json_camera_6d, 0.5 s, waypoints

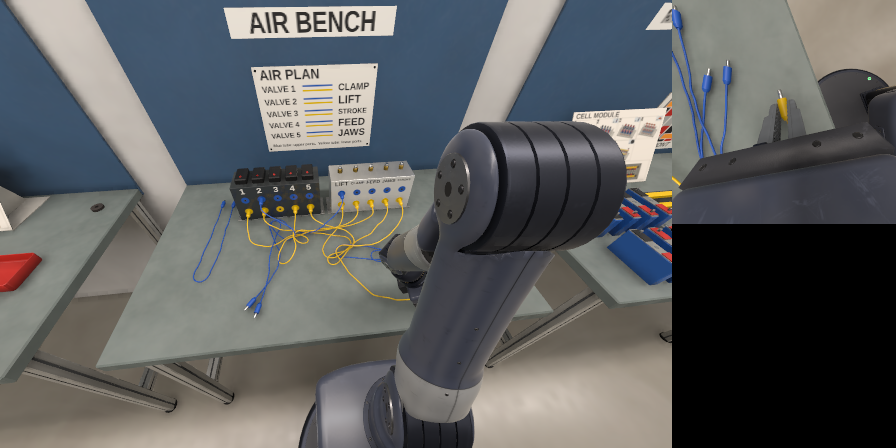R 247 196 658, 50 59 63, 1 72 -69, 12. Base. Camera 657, 0 -69 -72
{"arm": {"position": [0.247, 0.196, 0.658], "rotation": [0.866, -0.354, -0.353, 0.015, 0.724, -0.690], "gripper": 0.012}, "base": [0.000, 0.000, 0.000]}

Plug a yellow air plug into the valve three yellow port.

{"arm": {"position": [0.099, 0.096, 0.694], "rotation": [0.741, -0.670, -0.043, 0.523, 0.617, -0.587], "gripper": 0.000}, "base": [0.000, 0.000, 0.000]}
